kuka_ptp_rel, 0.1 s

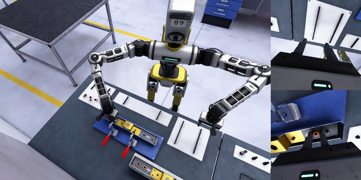R joints 95 57 -114 93 -88 71 49, 460 -326 58, 0 0 -100, -25 -97 0, 24. L joints 121 52 -125 105 -75 77 31, 434 261 173, 0 0 -100, -25 -97 0, 61. Torso joints 451. Base. Camera 855 -2 1067, -54 -18 -82, -25 97 -5

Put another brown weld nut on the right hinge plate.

R: PTP_REL {A1 0.12, A2 0.19, A3 0.00, A4 0.33, A5 -0.06, A6 0.11, A7 0.13}
R: GRIP(31.3)
